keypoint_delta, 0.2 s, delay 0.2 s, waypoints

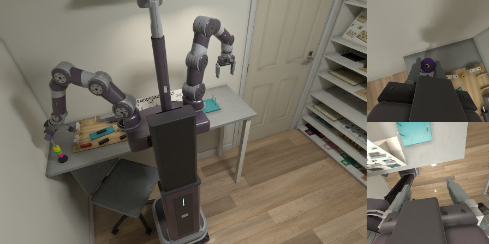R 232 707 1295, 0 100 0, 94 0 34, 94. L -845 875 954, -64 77 7, 11 0 99, 34. Base. Camera 1094, -3 65 76, 100 5 0

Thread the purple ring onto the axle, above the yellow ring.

R500500501 L500504499499500492501500512 B500501500
